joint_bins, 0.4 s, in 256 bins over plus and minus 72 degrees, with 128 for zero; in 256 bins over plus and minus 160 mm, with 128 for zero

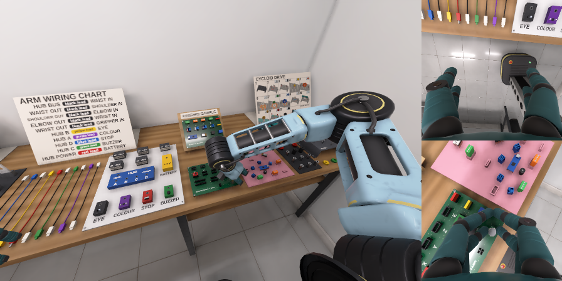R joints 112 45 -119 126 -104 94 53, 419 -241 853, 22 -45 -87, -90 -43 0, 0, tips 19 -4 131, 19 9 130, -19 15 131, -19 -13 131. L joints 101 90 -74 125 -74 112 -52, 333 360 991, 0 0 -100, 0 -100 0, 112, tips 19 66 131, 19 -66 131, -19 -66 131, -19 66 131. Torso joints 590. Base. Camera 133 -29 1301, 72 -27 -63, -35 -94 0

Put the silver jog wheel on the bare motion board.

127 128 127 128 127 127 128 0 128 128 128 128 128 128 128 128 128 128 128 128 128 128 128 128 128 128 128 255 128 128 128 128 128 128 128 128 128 128 128 128 128 128 128 128
